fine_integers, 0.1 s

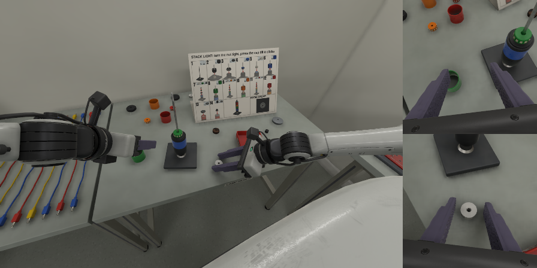R 405 -230 17, 54 45 -71, 64 -77 0, 50. L 512 2 129, 53 -39 -75, -59 -81 1, 72. Base. Head -25 46. Camera 143 -35 494, 63 -30 -72, -43 -90 0
40450,-23022,1700,-25214,-9156,-10464,4966,51184,250,12870,26141,-8472,9818,7177,0,0,0,-4417,7991

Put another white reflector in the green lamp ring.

40449,-23017,1723,-25229,-9169,-10479,4966,52938,2788,11778,26655,-7787,9894,7177,-1,2,0,-4417,7991
